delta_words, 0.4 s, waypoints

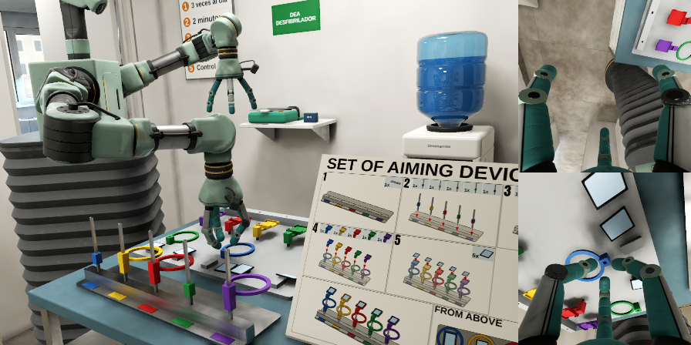R -100 356 962, -2 100 8, -99 -3 11, 26, tips 0 -21 146, 18 10 146, -18 11 146. L -92 100 1436, 0 100 0, 6 0 -100, 142, tips 0 82 147, 71 -41 147, -71 -41 147. Base. Camera 407, -1 21 98, 100 6 0

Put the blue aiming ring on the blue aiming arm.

R right 1 down 22 near 1 close 5t500500501i500500501m500500501 L right 0 B500500500
